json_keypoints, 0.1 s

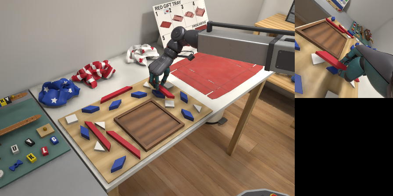R 686 339 867, 0 2 -100, -15 99 2, 15, tips 15 31 122, 24 61 123, 7 61 123, -8 28 66, -16 31 57. Base. Camera -9 816 1492, 66 -40 -64, -49 -87 4
{"arm": {"points": [686.4, 336.0, 987.1, 688.7, 321.5, 866.7, 683.5, 356.4, 867.6], "thumb": [15.3, 31.0, 121.8], "index": [23.6, 61.4, 122.7], "middle": [6.6, 61.1, 122.6], "ring": [-7.9, 28.1, 65.5], "little": [-16.4, 30.6, 57.0]}, "base": [0.0, 0.0, 0.000]}

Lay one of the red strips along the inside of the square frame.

{"arm": {"points": [639.4, 365.3, 988.8, 639.5, 358.6, 868.5, 637.4, 378.7, 869.1], "thumb": [16.4, 42.7, 117.7], "index": [23.0, 57.0, 121.7], "middle": [6.1, 55.0, 120.3], "ring": [-8.1, 28.1, 63.9], "little": [-15.7, 30.7, 57.7]}}
